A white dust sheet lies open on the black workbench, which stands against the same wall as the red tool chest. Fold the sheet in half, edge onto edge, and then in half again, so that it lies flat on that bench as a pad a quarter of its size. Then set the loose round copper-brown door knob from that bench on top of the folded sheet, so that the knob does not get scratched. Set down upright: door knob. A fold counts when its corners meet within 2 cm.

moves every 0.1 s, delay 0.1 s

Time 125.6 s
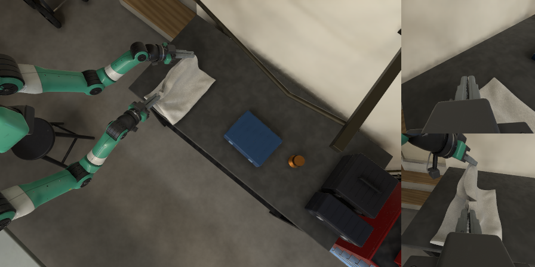C579 R454746339552546573581500442003e380732253 L493744388584549524527501404002e389726347

R551468463507503495500 L554464461501500497500
R554473460506502496500 L557471459500500498500
R550480462505502496500 L553478461
R536487472503502497500 L538486471
hold
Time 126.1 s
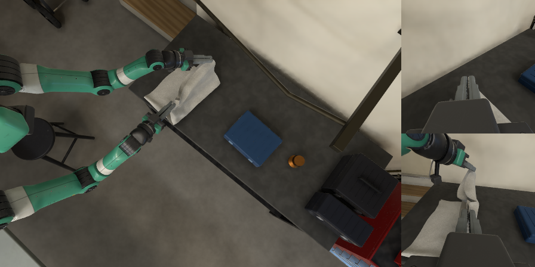C579 R473735325556535575580500440003e389729249 L514732373586545525528500404002e404714342

hold
hold
hold
hold
hold
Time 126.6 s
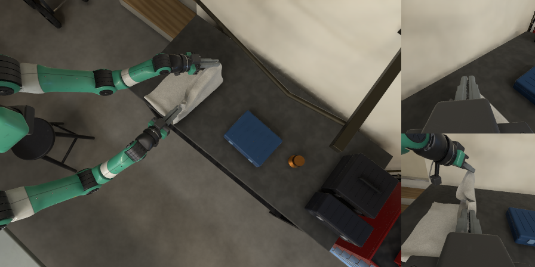C579 R476734323558534574579500439003e390729248 L517730371586545525528500404002e406712342

R500502500 L500502500
R500507500e500507500 L500508500e500507500
R500516500e500516500 L500516500e500516500
R500523500e501524500 L500524500e500524500
R500525500e501526500 L500525500e500526500
